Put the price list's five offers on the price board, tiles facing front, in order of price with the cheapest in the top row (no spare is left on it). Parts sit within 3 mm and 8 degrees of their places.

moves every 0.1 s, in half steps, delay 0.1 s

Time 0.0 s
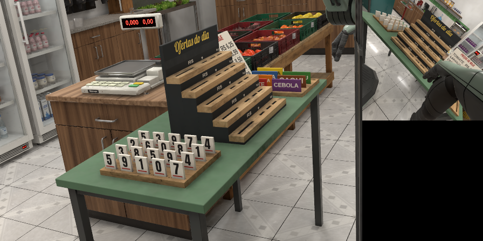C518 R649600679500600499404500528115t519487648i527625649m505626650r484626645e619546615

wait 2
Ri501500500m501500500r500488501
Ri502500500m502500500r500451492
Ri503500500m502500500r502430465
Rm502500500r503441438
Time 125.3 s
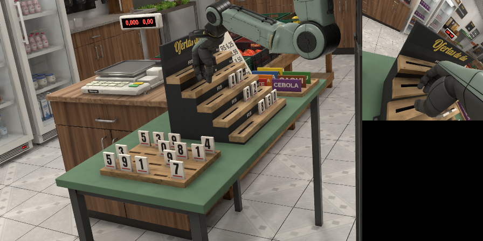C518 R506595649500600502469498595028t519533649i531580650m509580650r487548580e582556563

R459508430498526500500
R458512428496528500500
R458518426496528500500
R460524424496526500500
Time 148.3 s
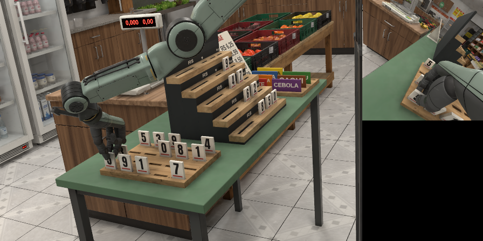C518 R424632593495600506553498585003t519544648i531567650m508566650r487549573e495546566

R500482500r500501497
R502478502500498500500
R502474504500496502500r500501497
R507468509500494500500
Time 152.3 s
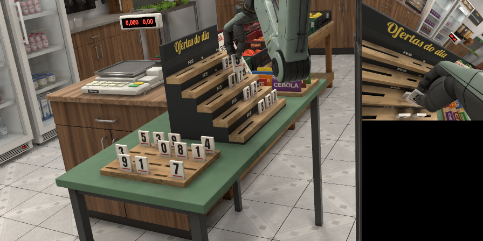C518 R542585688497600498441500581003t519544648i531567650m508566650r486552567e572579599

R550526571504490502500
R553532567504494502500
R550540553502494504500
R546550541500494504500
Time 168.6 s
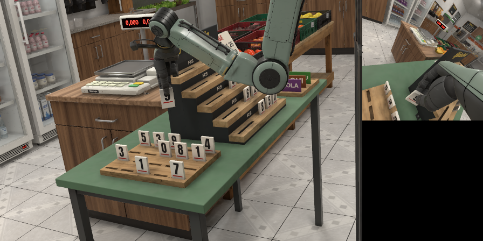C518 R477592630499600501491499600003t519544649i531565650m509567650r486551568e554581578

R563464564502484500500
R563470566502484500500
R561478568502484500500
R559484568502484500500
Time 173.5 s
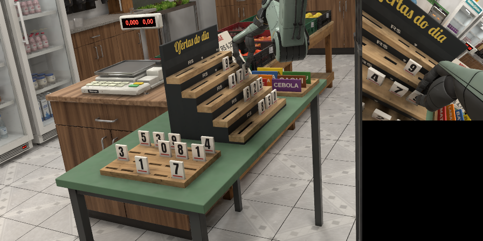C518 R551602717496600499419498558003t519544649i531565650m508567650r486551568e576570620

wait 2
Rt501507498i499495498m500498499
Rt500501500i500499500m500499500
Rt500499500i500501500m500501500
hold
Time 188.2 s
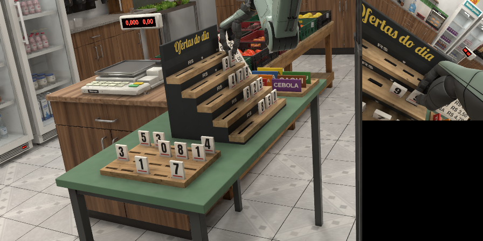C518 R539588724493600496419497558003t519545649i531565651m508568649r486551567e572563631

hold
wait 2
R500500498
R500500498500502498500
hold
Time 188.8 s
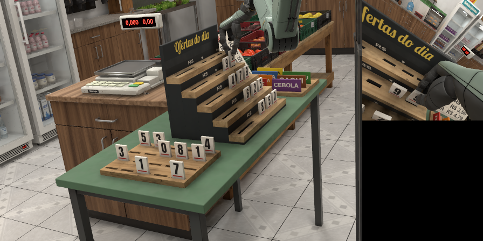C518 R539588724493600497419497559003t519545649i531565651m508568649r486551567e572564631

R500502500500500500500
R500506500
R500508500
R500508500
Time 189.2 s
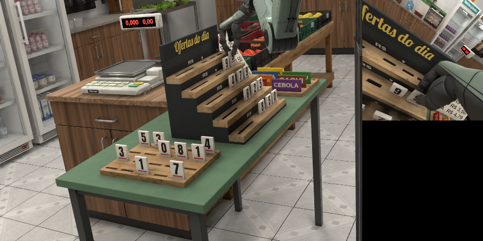C518 R539589724494600497420497560003t519545649i531565651m508568649r486551567e572564631

hold
R500502500
hold
hold
hold
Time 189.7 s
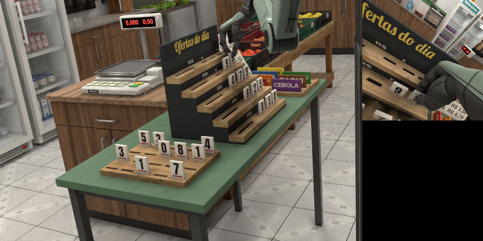C518 R539590724494600497420497560003t519544649i531565651m508568649r486551567e572564630

Rt501507498i499495498m500497499
Rt501500500i500499500m500499500
Rt500499500i500501500m500501500
hold
Rt500500499i500501500m500502500
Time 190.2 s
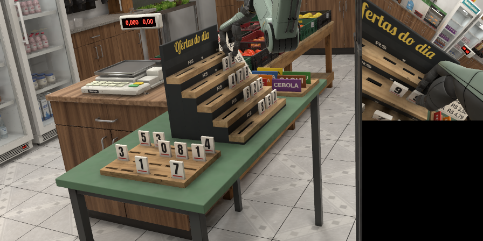C518 R539590724494600497420497560006t519542649i531567651m508569650r486551567e572564630

Rt500499500i500502500
Rt500496500i499504500m500504500
hold
Rt500498500i500502500
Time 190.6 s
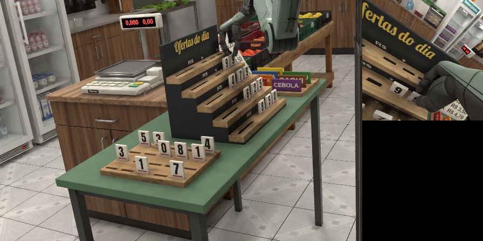C518 R539590724494600497420497560012t519539649i531570651m508572649r486551567e572564630

hold
R500498500m500502500
R500496500
R500492500m500502500
R500486498t500501499i500502499m500499500r500498504
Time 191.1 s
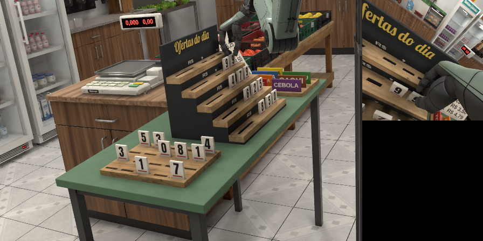C518 R539589724494600497420497560014t519539649i531570651m508574649r486551567e572564631

R502482496r500499506
R502480498t500501500i500501500m500498501r500500508
R502484500t500501500m500498500r500499507
Ri500499500r500499506
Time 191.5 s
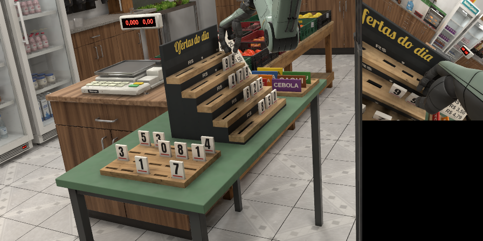C518 R539585724494600497420497560013t519540649i531572650m508572650r486550574e572563632

Rr500498504
hold
hold
R498496496500502500500t500496500i500504500m500504500
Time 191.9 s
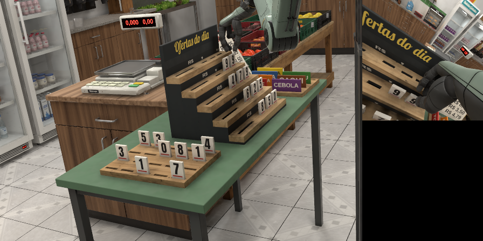C518 R539585724494600497420497560011t519541649i531571650m508571649r487548580e572563632

R495494490500506500500t500493500i500507500m500507500
R490492481500510500500t500492500i500508500m500508500
R483490472500510500500t500495500
R476490462500512500500
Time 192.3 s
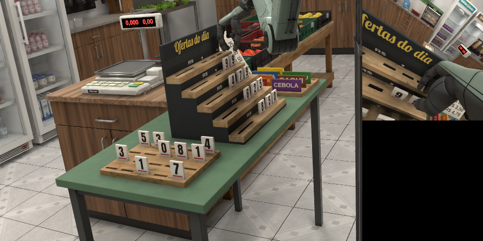C518 R537583720494600497424497564027t519533649i531579650m508579649r487548580e571566628

R471492453500514498500
R464492443500516498500
R459494436500518500500
R454496428500518500500
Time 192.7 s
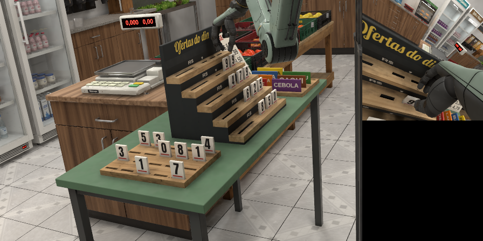C518 R530582708494600498432497574028t519533649i531580650m508580649r487548580e567572617

R448496423500518498500
R448500421500520498500
R448504421498520498500
R450506421498520500500
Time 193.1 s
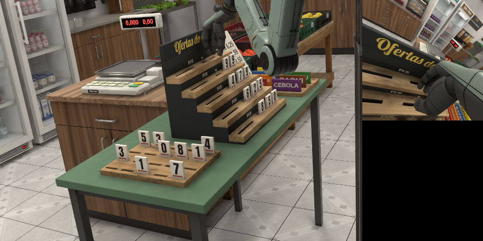C518 R519582691495600500444498583028t519533649i531580650m508580649r486548580e563577603

R452506420500520500500
R454506420500520498500
R452506420498522498500
R450506421498522500500
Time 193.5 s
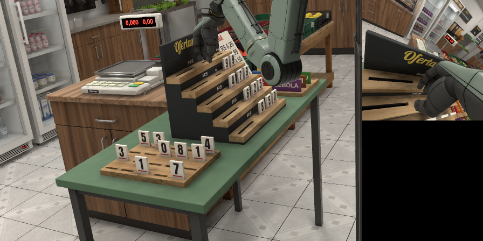C518 R508583673496600500459498591028t519533649i531580650m508580649r486548580e562581590

R448506421500522500500
R446502421500524498500
R444500421498524498500
R442500424498524500500
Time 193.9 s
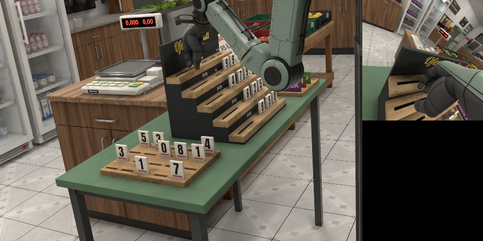C518 R497583655496600502477497597028t519533649i531580650m508580649r486548580e560581582

R440502426498524500500
R439510432498526500500
R439520436498526498500
R434532444498524498500
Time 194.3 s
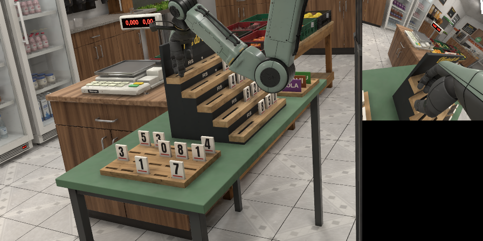C518 R484586640497600503497497600028t519533649i531580650m508580649r486548580e553580580

R429540451498522500500
R427546459498522500500
R430550463498520500500
R428552465498520500500
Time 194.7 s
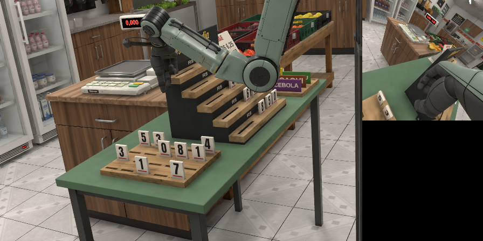C518 R468596630498600503514498599028t519533649i531580650m508580649r486548580e543578579

R428550463500520500500
R430548463500520500500
R432548461498520500500
R433546459498518500500
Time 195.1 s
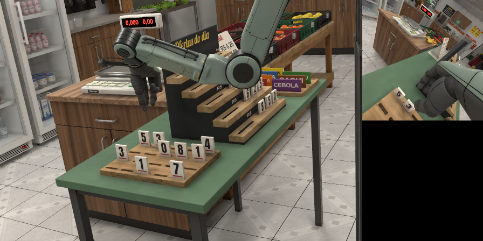C518 R453607622500600503530497595028t519533649i531580650m508580649r487548580e529573577

R433544457500518500500
R439542458500518500500
R446540463498518502500
R457536468498516502500
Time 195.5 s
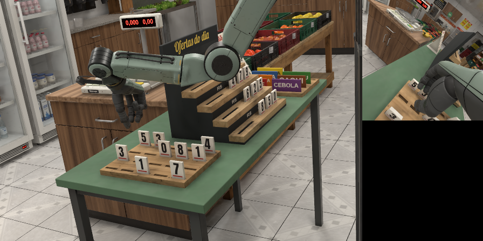C518 R439617613500600503543497590028t519533649i531580650m508580649r487548580e515564575

R465532471498514500500
R474532479498510500500
R482530486498508500500
R491524491498508500500
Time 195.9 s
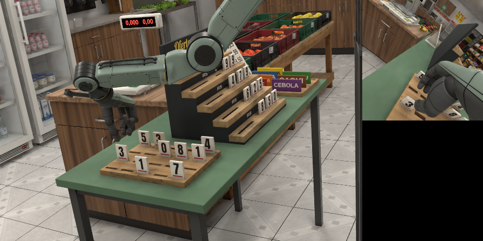C518 R433624607501600502551497586028t519533649i531580650m508580649r486548580e505557574

R496518496
R498510498500502502500
hold
hold
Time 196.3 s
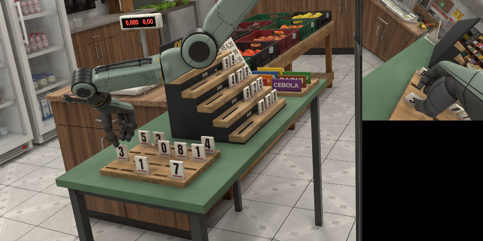C518 R433627607501600502553498585028t519533649i531580650m508580649r486548580e503555574

hold
R500504500
R500508500
R500510500
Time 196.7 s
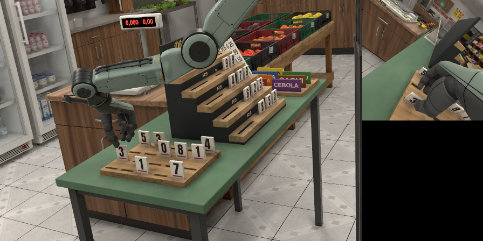C518 R433627607501600502553498585028t519533649i531580650m508580649r487548580e503555574

R500514500
R500516498
R500514498
R500510500
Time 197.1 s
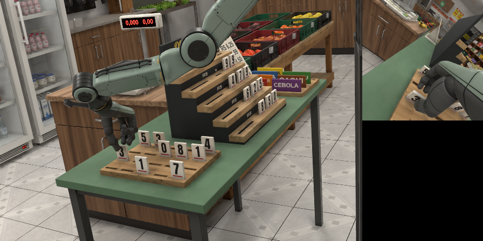C518 R433631607501600502553498585028t519533649i531580650m508580649r487548580e502554574

R498508500
hold
R500500500
hold
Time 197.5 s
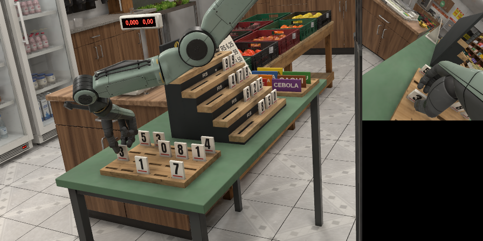C518 R432632607501600502553498585028t519533649i531580650m508580649r487548580e502554574

hold
Rt500502500i500497500m500499500
Rt500505500i500494500m500496500
Rt500505500
Rt500504500i500494500m500496500
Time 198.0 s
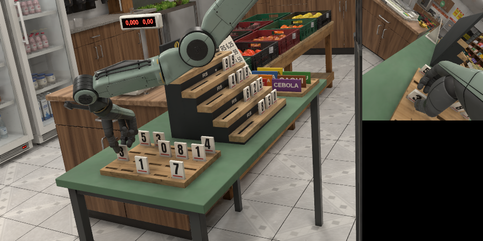C518 R433632607501600502553498585022t519536649i531576650m508578649r487548580e502554574

Rt500504500i500494500m500496500
Rt500504500i500494499m500496500
Rt500504500i499494499m500496500
Rt500504500i499494500m500496500
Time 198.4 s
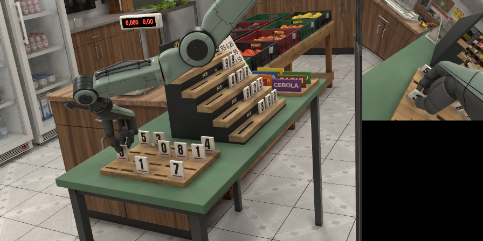C518 R433632607501600502553498585011t519541649i531568650m508573650r486548580e502554574

Rt500504500m500496500
Rt500499500i500501500m500496500
Rm500496500
Rm500496500
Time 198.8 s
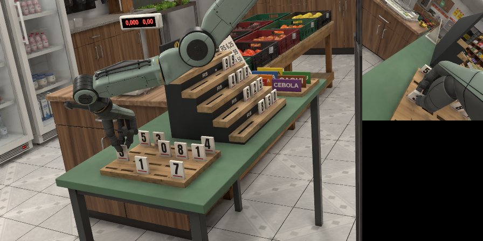C518 R433632607501600502553498585007t519541649i531567650m508568650r487548580e502554574

Rm500495500
Rt500505499i500498500m500500499
Rt501510498i499496499m500499499r500501498
Rt501515496i499494498m500497498r500500496
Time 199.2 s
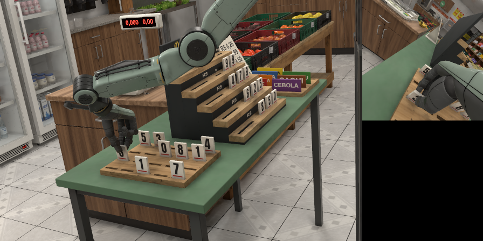C518 R433632607501600502553498585006t520541649i531567650m508566650r486548580e502554574

Rm500494497
Ri499493498m499493497r500500496
Rr500500497
Rr500500497
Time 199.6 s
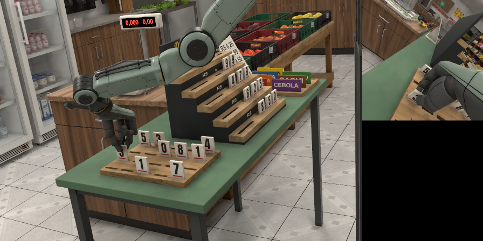C518 R433632607501600502553498585003t519544649i531566650m508566650r486548575e502554574

Rr500501497
hold
Rr500501497
R500494500
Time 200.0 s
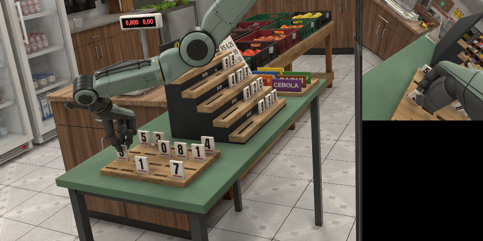C518 R433632607501600502553498585003t519544649i531566650m507566650r486549571e502554574

R500488500r500501497
R500486502
R500484502500498500500
R500478502500496500500m500494497r500501499
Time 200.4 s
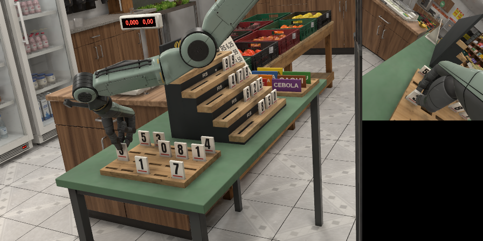C518 R433629607501600502553498585003t519543649i531566650m507566650r486550568e503555574

R504474502500494500500
R515468507500490500500
R524462514500486500500
R534460521500482500500
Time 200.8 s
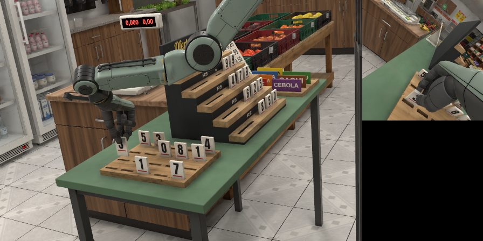C518 R434623608500600502547498588003t519543649i531566650m508566650r486551567e510561574

R543460524500480498500
R551458529500478498500
R555456531500478500500
R562454534500476500500
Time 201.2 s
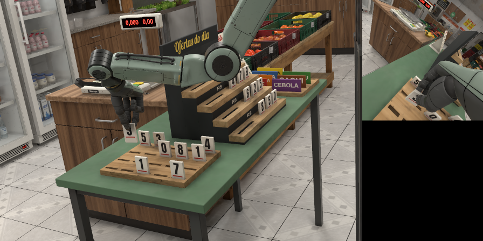C518 R444613614500600502533498594003t519543649i531566650m508566650r486551567e524570575

R568452537500474500500
R570452539502472498500
R570452539502470498500
R568454539500470498500
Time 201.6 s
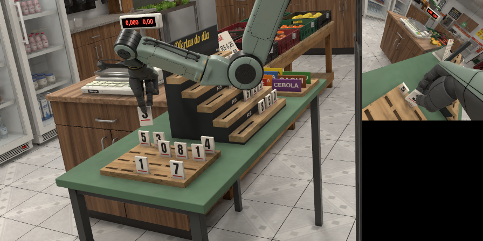C518 R459603621499600502513498599003t519543649i531566650m508566650r486551567e539577577

R567454541500472500500
R567456545500472500500
R567458547500470498500
R567460549502470498500
